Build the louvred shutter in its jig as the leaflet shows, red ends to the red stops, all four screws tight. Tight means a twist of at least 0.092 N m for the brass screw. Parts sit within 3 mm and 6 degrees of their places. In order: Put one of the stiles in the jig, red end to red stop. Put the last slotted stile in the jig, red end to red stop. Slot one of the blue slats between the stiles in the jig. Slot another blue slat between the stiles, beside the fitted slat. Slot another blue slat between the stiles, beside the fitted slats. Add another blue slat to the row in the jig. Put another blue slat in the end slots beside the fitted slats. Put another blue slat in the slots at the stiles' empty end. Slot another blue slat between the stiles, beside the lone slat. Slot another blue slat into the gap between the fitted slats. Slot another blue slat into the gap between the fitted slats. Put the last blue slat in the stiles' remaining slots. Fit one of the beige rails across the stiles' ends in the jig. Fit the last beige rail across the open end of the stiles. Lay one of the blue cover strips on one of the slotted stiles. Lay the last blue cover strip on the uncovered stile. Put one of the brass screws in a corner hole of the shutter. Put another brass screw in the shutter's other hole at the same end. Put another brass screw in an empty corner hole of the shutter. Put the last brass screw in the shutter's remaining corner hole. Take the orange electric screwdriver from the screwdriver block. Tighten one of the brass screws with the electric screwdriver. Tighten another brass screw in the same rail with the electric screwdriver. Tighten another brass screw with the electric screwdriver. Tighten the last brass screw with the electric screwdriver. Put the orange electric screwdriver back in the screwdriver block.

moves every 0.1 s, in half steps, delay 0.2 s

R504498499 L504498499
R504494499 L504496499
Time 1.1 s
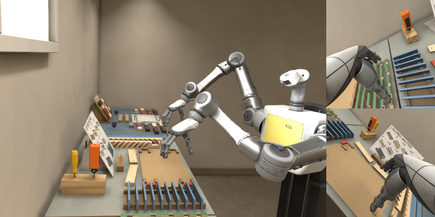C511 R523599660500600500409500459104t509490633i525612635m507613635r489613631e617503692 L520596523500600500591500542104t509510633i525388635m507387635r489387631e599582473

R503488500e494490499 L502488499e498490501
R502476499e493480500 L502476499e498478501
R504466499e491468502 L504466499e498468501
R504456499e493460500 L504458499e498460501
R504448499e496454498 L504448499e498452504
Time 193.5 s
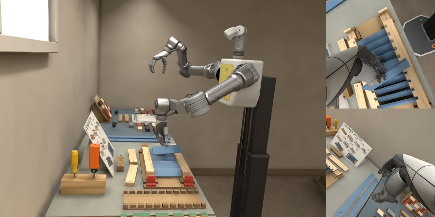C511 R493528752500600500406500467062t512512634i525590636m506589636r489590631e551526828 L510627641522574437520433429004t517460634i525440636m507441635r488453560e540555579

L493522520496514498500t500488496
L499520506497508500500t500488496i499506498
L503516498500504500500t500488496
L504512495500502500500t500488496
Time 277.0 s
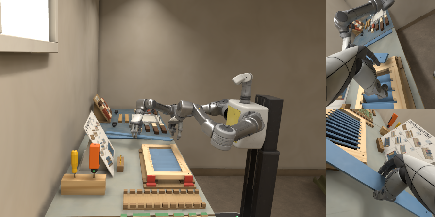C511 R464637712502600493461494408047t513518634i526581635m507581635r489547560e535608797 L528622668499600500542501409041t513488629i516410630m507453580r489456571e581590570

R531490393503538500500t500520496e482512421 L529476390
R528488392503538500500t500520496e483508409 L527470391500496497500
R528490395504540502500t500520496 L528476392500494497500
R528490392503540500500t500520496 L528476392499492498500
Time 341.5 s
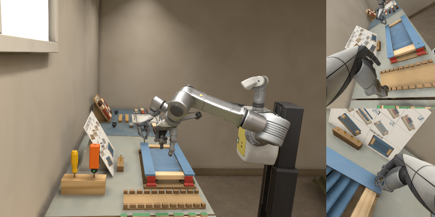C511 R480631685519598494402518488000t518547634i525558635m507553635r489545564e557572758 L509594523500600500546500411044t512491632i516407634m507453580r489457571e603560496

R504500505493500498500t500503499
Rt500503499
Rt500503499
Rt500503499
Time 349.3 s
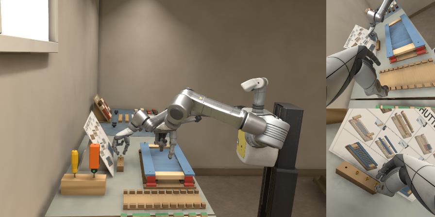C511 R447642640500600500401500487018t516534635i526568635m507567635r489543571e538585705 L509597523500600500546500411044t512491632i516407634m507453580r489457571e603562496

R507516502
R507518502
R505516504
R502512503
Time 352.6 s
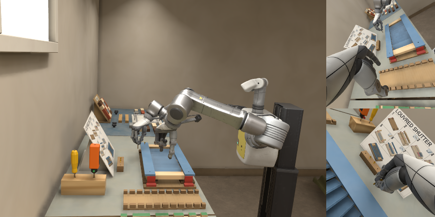C511 R475630657498600500418499443000t518546633i525556635m507557635r489545563e550576746 L509597523500600500546500411044t512491632i516407634m507453580r489457571e603563496

R583486555499460496500t500502500e547484567
R583482555499460498500t500502500e550486565
R583486555499460498500e551490559
R581490556500462497500m500499499
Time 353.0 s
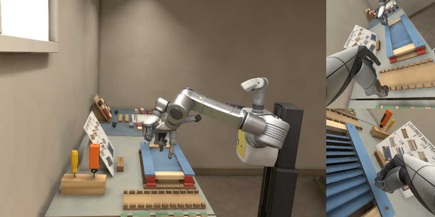C511 R489627666499600500434499425000t518546633i525556635m507557635r489545563e558573758 L509597523500600500546500411044t512491632i516407634m507453580r489457571e603562496

R580494557500462497500t500502499i500499500
R576496560500460497500t500502499
R575498558500460497500m500499500
R577500554500462497500t500501500
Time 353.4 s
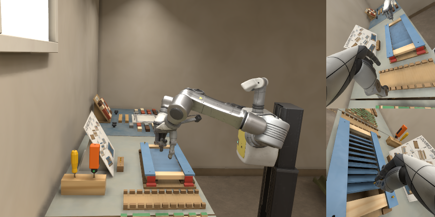C511 R507625679498600500459499409000t518547633i525556635m507557634r489545563e572571773 L509597523500600500546500411044t512491632i516407634m507453580r489457571e602562496

R573504549500464497500
R563512542500470497500
R548518533500476497500t500503499
R531520524500484497500t500503499i499498499m500499500
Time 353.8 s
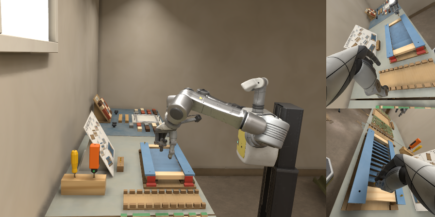C511 R520625688498600500481499402000t518546634i526557635m507557634r489545563e580572780 L509597523500600500546500411044t512491632i516407634m507453580r489457571e602562496

R517518515500490497500t500503499
R508520507t500502499
R501516502i500499500
R500510500t499500500r500500501
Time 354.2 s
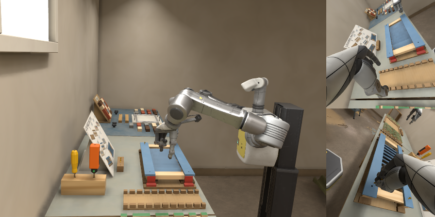C511 R527630693500600499494499400000t518547633i525556634m507556634r489545563e585574783 L509597523500600500546500411044t512491632i516407634m507453580r489457571e602562496

hold
R503500500
Rr500500501
hold
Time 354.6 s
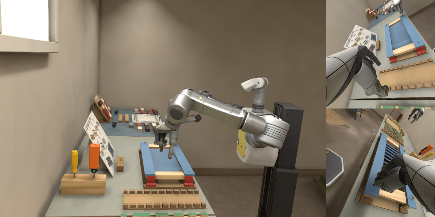C511 R527632693500600500494500400000t518547633i525555635m507556634r489545564e584575783 L509597523500600500546500411044t512491632i516407634m507453580r489457571e602562496

hold
R504500502505500506500e503488500
R505500504508500514500
R505498504511500517500
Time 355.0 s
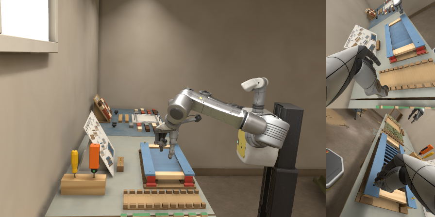C511 R527632693500600500494500400000t518547633i525555635m507556634r489545565e585574783 L509597523500600500546500411044t512491632i516407634m507453580r489457571e602562496

R507500502509500515500
R504500502507500510500
hold
R501498502
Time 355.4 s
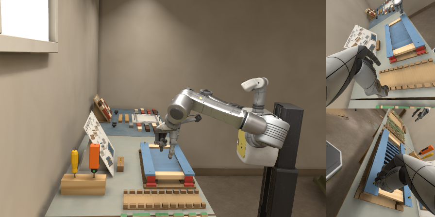C511 R527632694489599507494506400000t518547633i525555635m507556634r489545565e586572783 L509597523500600500546500411044t512491632i516407634m507453580r489457571e602562496

hold
hold
R501498502
hold
hold
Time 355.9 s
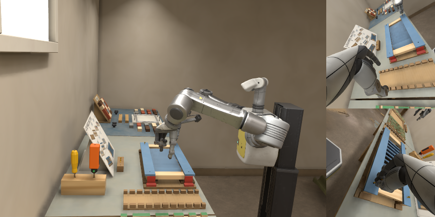C511 R527632694489599508494507400000t518547633i525555635m507556634r489545565e586572783 L509597523500600500546500411044t512491632i516407634m507453580r489457571e602562496

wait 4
R501500502
hold
R501504502t500501500 L502502503
R503506500e496510498 L502504503e496510501
R503506500 L503506500e496514501
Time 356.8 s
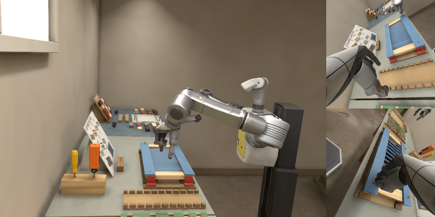C511 R527632694489599508494507400000t518546633i525555635m507556634r489545565e586572783 L509597523500600500546500411044t512491632i516407634m507453580r489457571e602562496

R503506500t500502499 L503506500e496514501
R501504502r500500499 L501504502e496510501
R501506502t500503499 L502504503e496508501
Ri499497499
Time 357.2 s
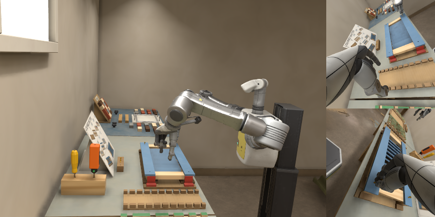C511 R527634693489599508494507400000t518546634i526556635m507556634r489545565e586574783 L509599523500600500546500411044t512491632i516407634m507453580r489457571e602564496

hold
Rt500503499 L503498500
Rt500503499
Rt500503499
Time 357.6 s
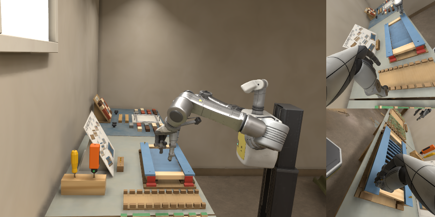C511 R527635694489599508494507400000t518546634i525556635m507556634r489545564e586575783 L509600523500600500546500411044t512491632i516407634m507453580r489457571e602565496

Rt500503499
Rt500503499r500500499
R504500502500500503500t500503499
R506500501t500503499
R506502501500500503500t500503499
R504502499t500503499
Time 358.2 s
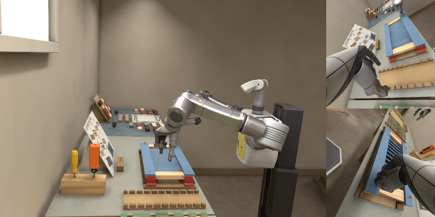C511 R527635694488599508494507400000t518546634i525556635m507556634r489545563e586575783 L509600523500600500546500411044t512491632i516407634m507453580r489457571e602565496

R503506500t500503499
R501508502t500503499
R501510502t500503499
R502510503t500503499
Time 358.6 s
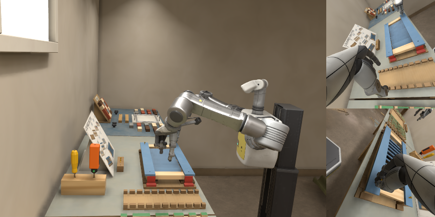C511 R527636693487599508494507400000t518546634i525556635m507556634r489545563e586576784 L509600523500600500546500411044t512491632i516407634m507453580r489457571e602565496

R502510503t500503499
R501508502t500503499
Rt500503499
Rt500503499
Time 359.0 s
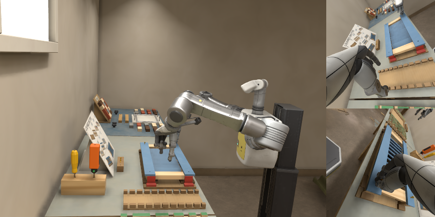C511 R527638694487599507494507400000t518546634i525556635m507556634r489545563e586577784 L509600523500600500546500411044t512491632i516407634m507453580r489457571e602565496

Rt500503499
Rt500503499
Rt500503499i500498499
Rt499498500i500502500m500503500r500499503
Rt498491501i501508501m500509501r500499506
